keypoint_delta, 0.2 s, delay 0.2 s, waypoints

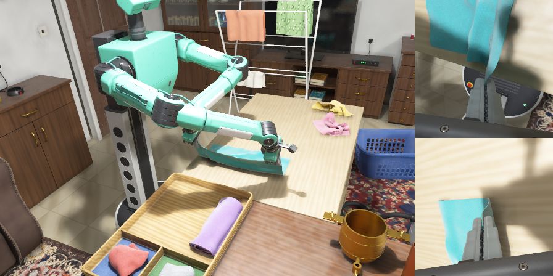R 241 789 1116, 30 89 35, -36 45 -82, 2. L -102 790 1294, 10 92 37, -46 37 -80, 2. Base. Camera 1668, -3 51 86, 100 7 0

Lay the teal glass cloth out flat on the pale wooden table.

R477543457498501500501497508 L481540462497500500493504493 B500500500
